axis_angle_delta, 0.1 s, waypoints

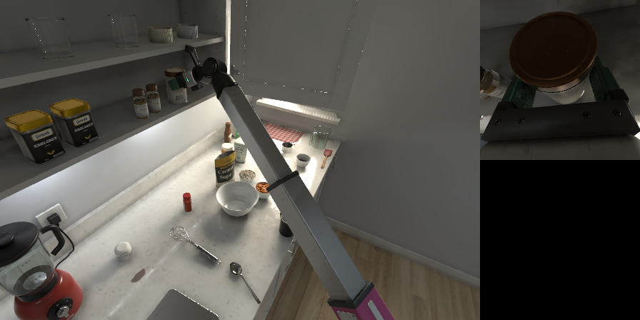R 1064 -359 632, 91 7 -41, 7 -100 0, 77. Camera 364 374 941, 40 -72 -57, -86 -51 4

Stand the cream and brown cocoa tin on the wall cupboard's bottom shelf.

position: -0.1 0.0 0.0; rotation: 0.02 -0.24 -0.97 0.8; gripper: 9.4
